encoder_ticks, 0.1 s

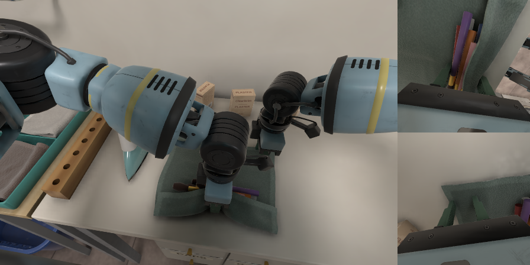R joints 128 23 -115 91 -82 68 -26, 537 -112 836, 1 0 -100, -100 0 -1, 40. L joints 125 12 -109 110 90 -72 7, 396 -1 838, 0 0 -100, -100 0 0, 54. Torso joints 382. Base. Head 9 49. Camera 200 12 1282, 65 10 -75, 15 -99 0
3506,2310,736,3080,1119,2827,1754,40,3476,2182,813,3294,3076,1232,2123,54,382,0,0,2048,2147,2601

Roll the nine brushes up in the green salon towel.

3503,2310,735,3080,1119,2825,1754,40,3476,2183,813,3304,3074,1232,2133,54,382,0,0,2048,2149,2601
